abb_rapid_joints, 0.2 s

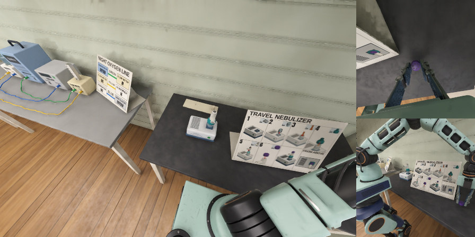R joints 49 56 -15 76 16 50 -72, 348 -513 48, 0 -1 -100, 7 -100 1, 29. Torso joints 379. Base. Camera -9 159 708, 58 20 -79, 32 -95 0
MoveAbsJ [49.3,56.0,-14.8,75.8,16.1,49.9,-72.1], vmax, fine, tool0;
g_MoveTo 29.0;
Set_torso [378.7];
Set_base [0.0,0.0,0.0];

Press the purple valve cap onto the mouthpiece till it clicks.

MoveAbsJ [48.2,51.9,-16.7,76.8,16.4,53.5,-72.4], vmax, fine, tool0;
g_MoveTo 0.0;
Set_base [0.1,0.2,0.0];
